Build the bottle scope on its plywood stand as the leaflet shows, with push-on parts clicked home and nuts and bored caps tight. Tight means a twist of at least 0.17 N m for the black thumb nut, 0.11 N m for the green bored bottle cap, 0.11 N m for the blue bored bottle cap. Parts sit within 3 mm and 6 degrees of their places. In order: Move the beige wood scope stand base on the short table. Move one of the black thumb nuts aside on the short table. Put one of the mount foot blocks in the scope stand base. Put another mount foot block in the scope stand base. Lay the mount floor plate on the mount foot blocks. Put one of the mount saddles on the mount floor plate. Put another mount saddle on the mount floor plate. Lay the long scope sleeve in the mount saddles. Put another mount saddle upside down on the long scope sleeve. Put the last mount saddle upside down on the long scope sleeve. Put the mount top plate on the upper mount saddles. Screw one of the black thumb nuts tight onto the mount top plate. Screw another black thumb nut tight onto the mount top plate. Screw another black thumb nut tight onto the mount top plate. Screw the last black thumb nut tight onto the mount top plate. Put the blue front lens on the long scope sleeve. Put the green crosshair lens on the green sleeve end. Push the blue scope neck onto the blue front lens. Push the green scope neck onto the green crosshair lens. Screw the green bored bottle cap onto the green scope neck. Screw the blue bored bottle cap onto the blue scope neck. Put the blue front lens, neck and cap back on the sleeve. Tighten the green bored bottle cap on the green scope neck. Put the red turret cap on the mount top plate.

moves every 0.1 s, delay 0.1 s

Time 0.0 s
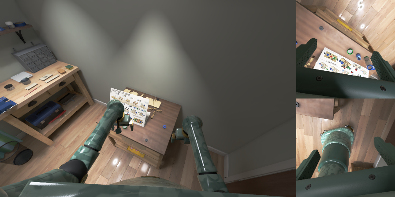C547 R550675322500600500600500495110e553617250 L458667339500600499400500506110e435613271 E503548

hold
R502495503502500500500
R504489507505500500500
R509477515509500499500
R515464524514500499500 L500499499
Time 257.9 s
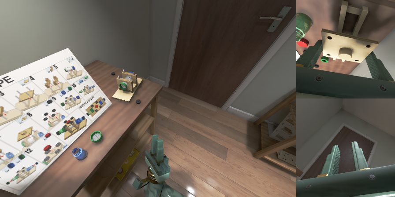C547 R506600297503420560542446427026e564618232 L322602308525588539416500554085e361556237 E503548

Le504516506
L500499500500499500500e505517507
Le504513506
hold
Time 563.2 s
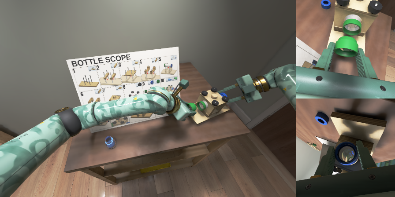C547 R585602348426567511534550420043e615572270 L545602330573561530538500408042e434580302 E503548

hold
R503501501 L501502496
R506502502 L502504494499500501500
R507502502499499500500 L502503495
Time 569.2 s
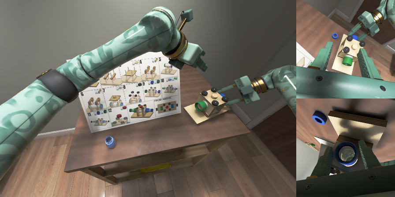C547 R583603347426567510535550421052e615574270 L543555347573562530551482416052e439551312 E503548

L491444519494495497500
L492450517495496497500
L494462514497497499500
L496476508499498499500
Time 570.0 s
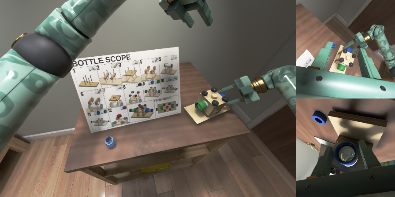C547 R583603347426567510535550421052e615574270 L539527357572562530556472422052e444531312 E503548

hold
R500499500e504494500
Re508487499
Re509485498
Re509485498
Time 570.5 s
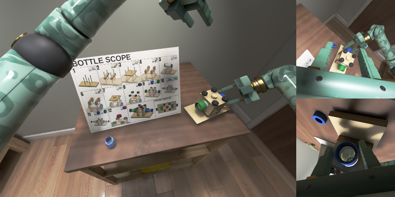C547 R583603347426567510535550421052e616571270 L539528357572562530556472422052e443531312 E503548

Re508485499
Re506488499
hold
hold
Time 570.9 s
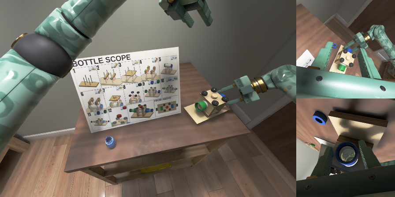C547 R583603347426567510535550421052e620565269 L539528357572562530556472422052e443531312 E503548

hold
R506494498
R512487497
R515476497
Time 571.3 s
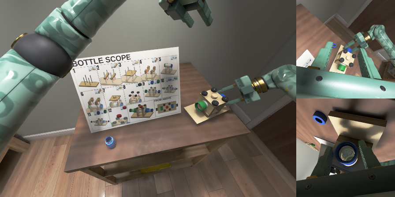C547 R585602347426567510535550421052e621564269 L539528357572562530556472422052e444531312 E503548

R513464496501499500500
R505452495502497500500
R493444495504495500500
R482446492506493500500
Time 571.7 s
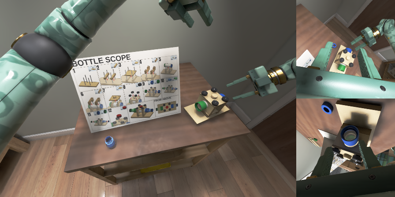C547 R589588345426567509536551422052e623558268 L539528357572562530556472422052e443531312 E503548

R472453489509491500503
R464467485516485501500
R456482482522479501497
R450493480524477501500
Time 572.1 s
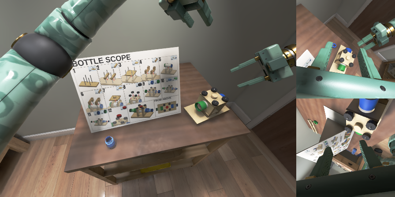C547 R576567340425565509550565443055e625554267 L539528357572562530556472422052e444531312 E503548

R447497479524477502500
R445499478524477502500
R445500478524477502497
R445500478525476502500
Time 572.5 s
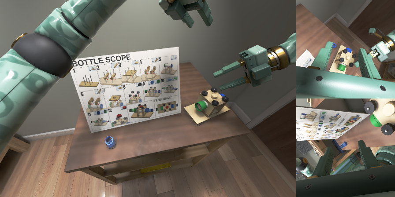C547 R556566332422562506560578482050e623559267 L539528357572562530556472422052e443531312 E503548

R446500478525477501500
R445499478525478502500
R445499478525478503500
R445499478526479504500e470525518
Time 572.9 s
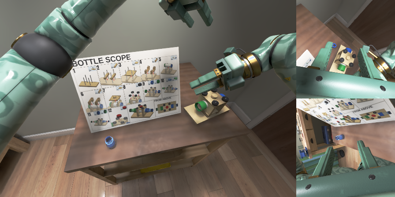C547 R532566323419559501556576533047e616568272 L539528357572562530556472422052e444531312 E503548

R446499478526480504500e466526518
R446499478526480504500e462524518
R446499478526480504500e459522518
R446499477526480504500e456520516
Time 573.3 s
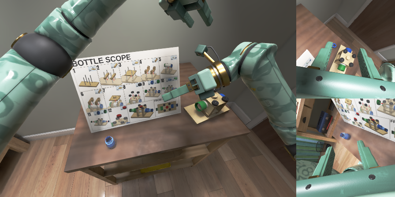C547 R505566312416554497531553579047e597580283 L539528357572562530556472422052e444531312 E503548

R447500478526480504500e454518513
R452505480526480504500e455519507
R457514482525481504500
R465531485518487503500
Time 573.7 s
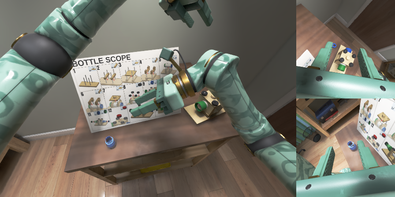C547 R486567304415552492505523597047e582586287 L539528357572562530556472422052e444531312 E503548

R473546488510493502500
R482553492506496502500e485536465
R490552496504497501500e490532464
R494541497503499500500
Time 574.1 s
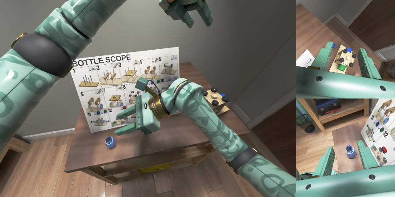C547 R473584299414550490490503599047e571600277 L539528357572562530556472422052e444531312 E503548

R497525498502500500500
R499512498
hold
hold
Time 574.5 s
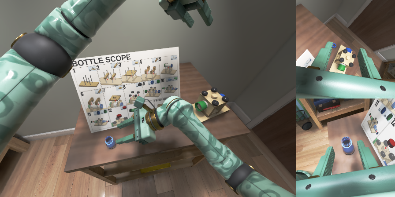C547 R471596298414549490488500599047e569606268 L539527357572562530556472422052e444531312 E503548

hold
R495504499
R489508498
R485511497
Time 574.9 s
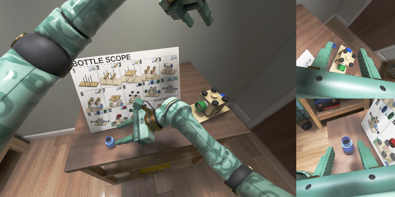C547 R470598298414550490489500599047e569606268 L539527357572562530556472422052e443531312 E503548

R483512496
R484511496
R487508497
R490506498
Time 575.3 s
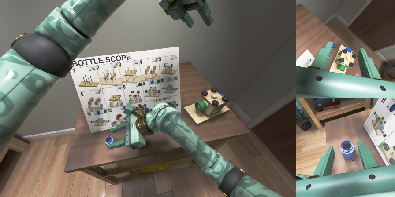C547 R463602297414550490488500599047e563608266 L539527357572562530556472422052e444531312 E503548

R492505499
R495502499
hold
hold
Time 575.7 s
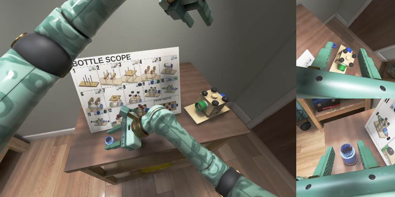C547 R460604296414550490489500599047e561609265 L539527357572562530556472422052e444531312 E503548

R500500500500500500497
R500500500500500500497
R500499499500500500497
Re498501498
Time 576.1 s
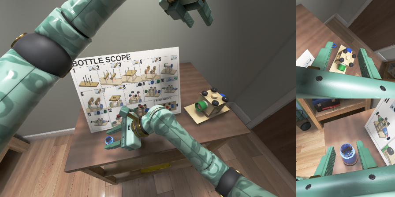C547 R460604296414550490489500599041e560609265 L539527357572562530556472422052e444531312 E503548

R500500500500500500497
R500500500
R500499499500500500497
hold
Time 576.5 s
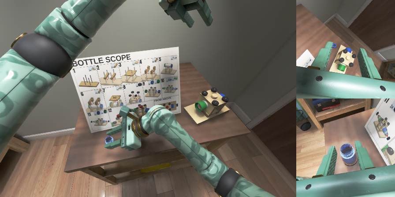C547 R460604296414550490489500599035e560609264 L539527357572562530556472422052e444531312 E503548

R500500499500500500497
R500500500
R500500500500500500497
hold
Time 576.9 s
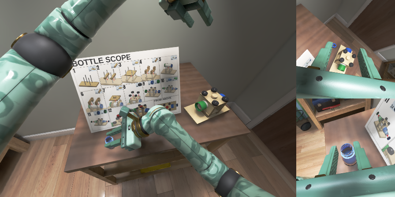C547 R460604296414550490489500599029e560609264 L539527357572562530556472422052e444531312 E503548

R500499499500500500497
hold
R500500500501500500497
R500500500
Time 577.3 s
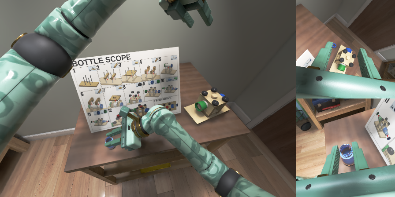C547 R460604296414550490489500599024e560609264 L539527357572562530556472422052e444531312 E503548

R500500499500500499497
hold
R500499499500500500497
R500495500500500500497
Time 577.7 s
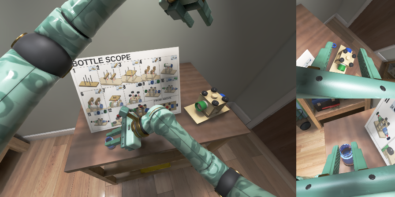C547 R460604296414550490489500599024e560609265 L539527357572562530556472422052e444531312 E503548

R500488500500500500497
R500481499500499500497
R500476499500499500497
R500479500500500500497
